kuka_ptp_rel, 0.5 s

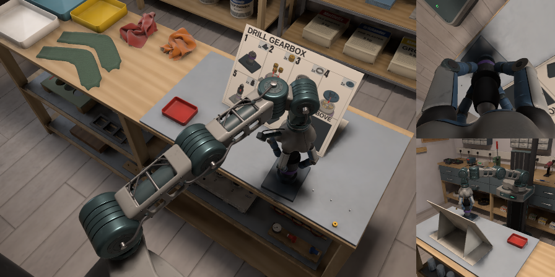R joints -61 81 65 25 37 90 -58, 619 -70 132, 0 0 -100, 100 3 0, 55, tips 0 -36 158, 37 0 158, 0 38 158, -37 0 157. Torso joints 589. Camera 13 -276 1063, 46 39 -80, 59 -81 -6

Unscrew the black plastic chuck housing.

PTP_REL {A1 -3.16, A2 5.31, A3 -0.18, A4 0.51, A5 -17.19, A6 -0.37, A7 -20.90}
GRIP(36.9)
SET_thumb({thumb_x 0.0, thumb_y 21.2, thumb_z -9.3})
SET_index({index_x -30.2, index_y 0.0, index_z -15.6})
SET_middle({middle_x 0.0, middle_y -30.2, middle_z -15.7})
SET_ring({ring_x 29.6, ring_y 0.0, ring_z -15.7})
